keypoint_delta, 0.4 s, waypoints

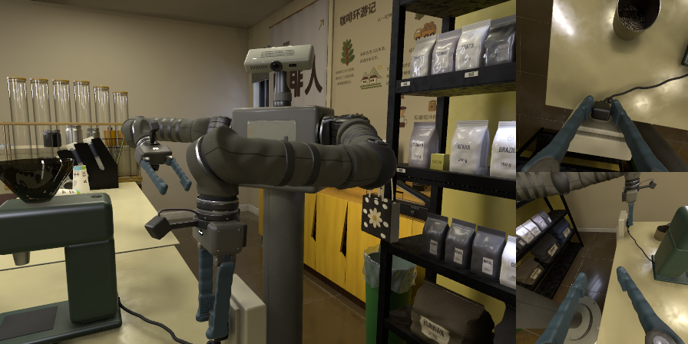R -232 161 927, 58 57 -58, -71 0 -71, 60. L -71 295 489, -6 100 -4, -46 1 89, 35. Camera 386, 0 13 99, 100 0 0

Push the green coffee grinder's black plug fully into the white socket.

R500500499500500501500500501 L500501500487500523513500476
